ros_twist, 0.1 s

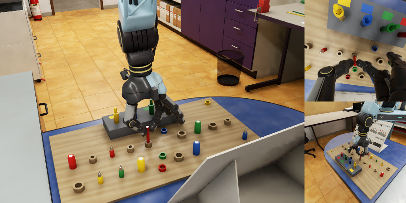R 632 -232 78, -3 -6 -100, -45 -89 7, 4, tips 0 -16 175, 30 98 175, 0 12 177, -30 98 175. Camera 254 378 566, 44 -75 -49, -87 -49 -3

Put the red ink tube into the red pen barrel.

twist: {linear: {x: 0.002, y: -0.003, z: 0.085}, angular: {x: 0.00, y: 0.00, z: 0.00}}
gripper: {position: 0.000}
thumb: {thumb_x: 0.000, thumb_y: 0.000, thumb_z: 0.000}
index: {index_x: 0.000, index_y: 0.000, index_z: 0.000}
middle: {middle_x: 0.000, middle_y: 0.000, middle_z: 0.000}
ring: {ring_x: 0.000, ring_y: 0.000, ring_z: 0.000}
